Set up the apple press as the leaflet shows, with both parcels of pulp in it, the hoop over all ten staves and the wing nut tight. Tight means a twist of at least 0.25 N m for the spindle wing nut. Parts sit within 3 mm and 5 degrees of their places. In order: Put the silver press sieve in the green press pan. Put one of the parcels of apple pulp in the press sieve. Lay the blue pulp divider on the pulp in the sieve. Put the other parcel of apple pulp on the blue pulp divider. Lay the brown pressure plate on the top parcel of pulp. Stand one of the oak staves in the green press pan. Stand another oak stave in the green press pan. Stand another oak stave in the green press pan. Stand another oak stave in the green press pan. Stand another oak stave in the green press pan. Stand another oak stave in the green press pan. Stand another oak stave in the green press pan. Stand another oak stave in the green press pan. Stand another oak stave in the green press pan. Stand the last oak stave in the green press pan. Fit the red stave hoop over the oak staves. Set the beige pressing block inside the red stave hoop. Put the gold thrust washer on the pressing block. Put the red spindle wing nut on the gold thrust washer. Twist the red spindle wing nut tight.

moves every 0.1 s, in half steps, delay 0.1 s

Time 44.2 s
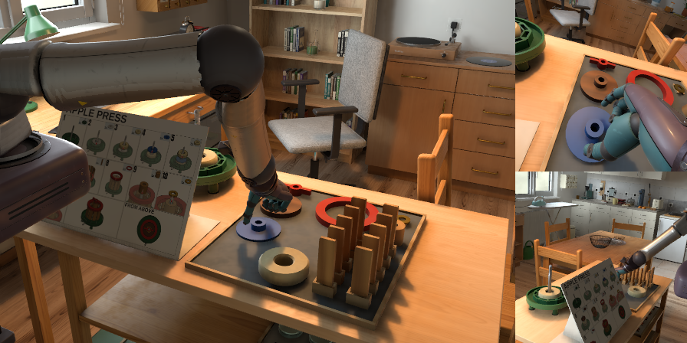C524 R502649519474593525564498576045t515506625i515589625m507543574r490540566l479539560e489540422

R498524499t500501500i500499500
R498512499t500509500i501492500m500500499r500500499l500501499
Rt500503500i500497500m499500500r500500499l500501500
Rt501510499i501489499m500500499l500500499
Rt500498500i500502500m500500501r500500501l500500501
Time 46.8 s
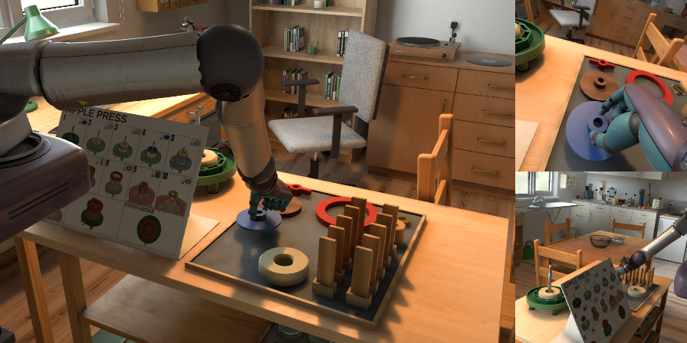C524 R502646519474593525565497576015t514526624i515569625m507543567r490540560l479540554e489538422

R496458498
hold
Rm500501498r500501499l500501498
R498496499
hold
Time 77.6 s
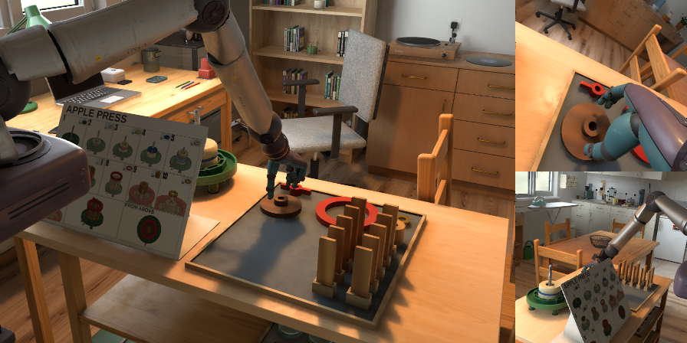C524 R516646547493600505564500577071t515505624i523590626m506592625r490540566l478539560e476526475

R498522499i500496500m500496500
Rt500505500i500497500m500498500r500500499l501500499
Rt501500500i500499500m500499500l501500500
Rt500505500i500498500m500497500l501500500
Rt500499500i500499500m500499500
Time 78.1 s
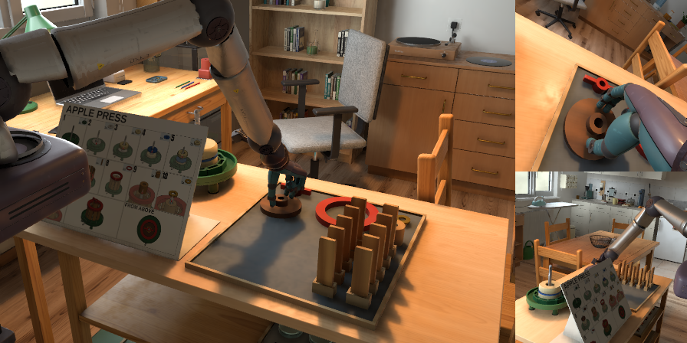C524 R516653547493600505564500577052t515514624i523582626m506581625r490540566l479539560e477531475

hold
Rt500504500i500495500m500495500
hold
Ri500495500m500495500
Rt500504500i500494500m500495500
Rt500504500i500494500m500495500
Ri500494500m500495500
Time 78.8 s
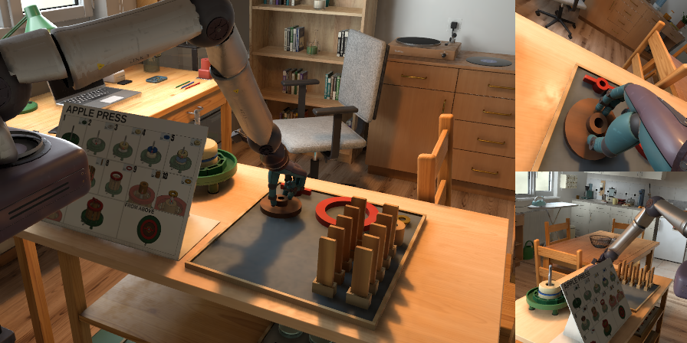C524 R516653547493600506564500577041t515519624i523575626m506574625r490540566l479539560e477531475

Rt500504500i500494500m500495500
Rt500504500i500494500m500495500
Rt500504500i500494500m500495500
Rt500502499i500498499m500499499
Rt500512497i499494498m500495498r500501499l500500499
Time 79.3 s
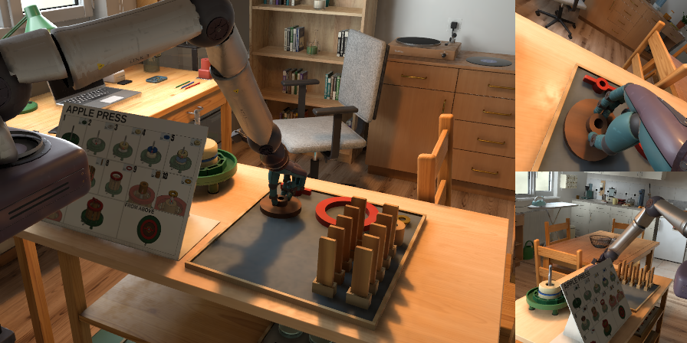C524 R516653547493600506564500577029t515523625i524567626m506567626r490540566l479539560e477531475

Rt501522494i499490497m500491496r500500497l500500497
Rt502526492i498488496m500489495
Rm499488495r500500497
Rt503525492i498487496m499487495r500500497l501501498
Rl501501498
R498494499r500500497l501501498
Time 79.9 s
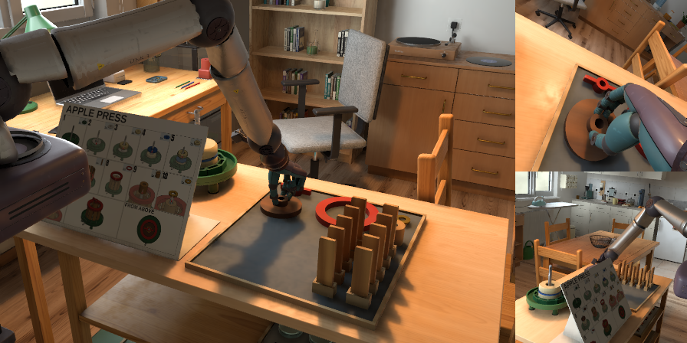C524 R516653547493600505564500577026t515525624i523566625m506567625r490540562l479539557e477531475

R498480499r500501497l500500498
R498464499
R499442497t502525492r500501498l500500498
R499430497
R499428497
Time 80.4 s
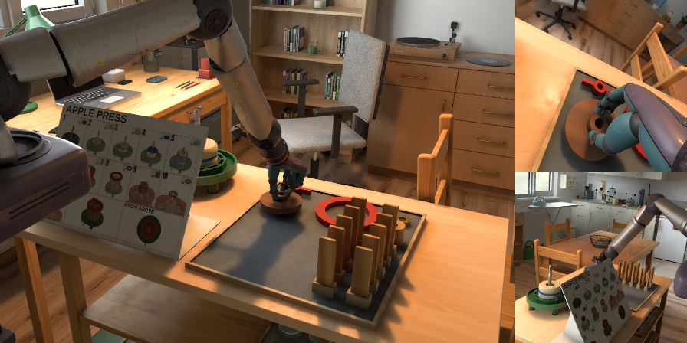C524 R516650547493600506564500577026t516525624i524566625m506567625r490541558l479540553e476527475

R498440499m500488496r500501499l500501499
R498462499
hold
R498492499r500501499l500501499
hold
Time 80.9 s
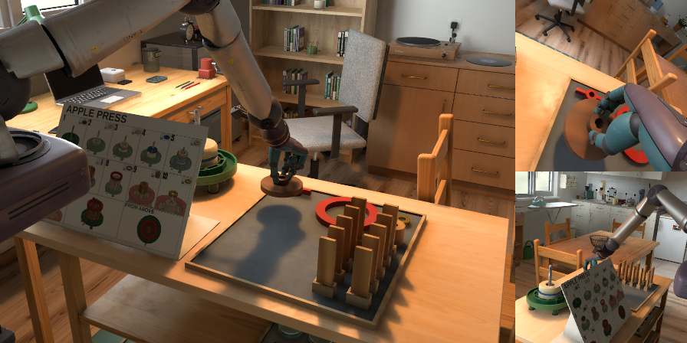C524 R516638547493600506564500577026t516525624i524566625m506567625r490542557l478541552e473518475

hold
R489484506500498500500
R476470516
R457448532500496500500
R441432543500496500500
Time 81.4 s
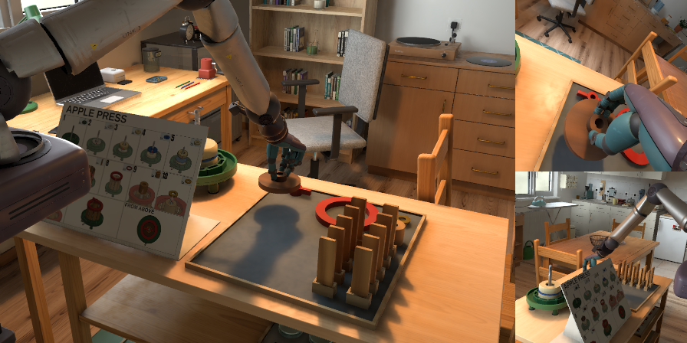C524 R514635549493600506563500578026t516525624i524566625m506567625r490542556l478542551e471516476

R429420551500494500500
R423414555500494500500
R422412559500492500500e400436554
R419412560498492499500e392442553
R419414562499492497500e389448550
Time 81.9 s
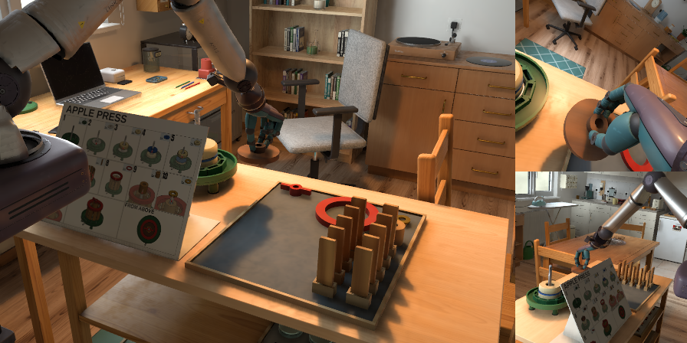C524 R500619560493600505560500580026t516525624i524566625m506567625r490542556l478542551e457503484

R416416563501494498500e389456543
R415420565500494500500
R413424566500492500500
R412430568500492500500
R409438569500492500500
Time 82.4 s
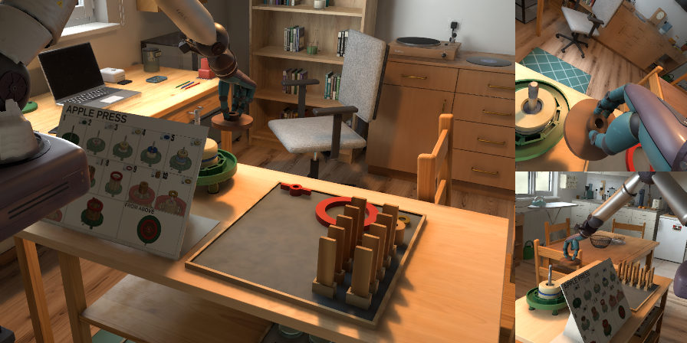C524 R482603573493600505555500583026t516525624i524566625m506567625r490542556l478542551e434494493

R406446572500492500500
R403458573498492499500
R410478567501492498500
R423500557501494498500
R451516536
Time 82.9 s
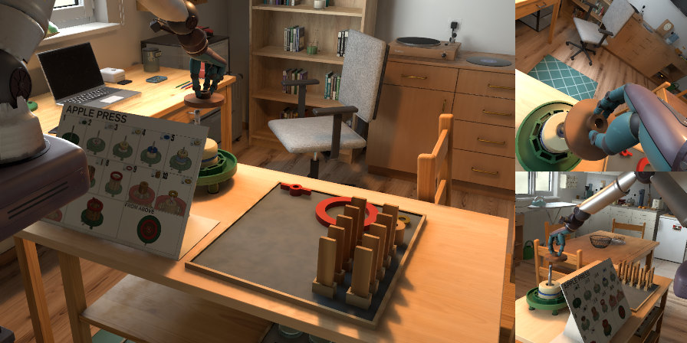C524 R463594588494600504551500586026t516525624i524566625m506567625r490542556l478542551e415493498

R475522518500498500500
R492518503
hold
hold
hold
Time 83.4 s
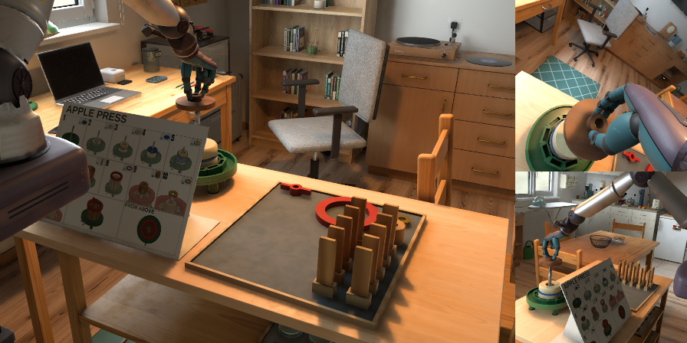C524 R458598592494600504550500587026t516525624i524565625m506567625r490542556l478542551e412496502

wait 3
R503496497
hold
hold
R502498496
R502498496
hold
hold
R503506497
R503516497
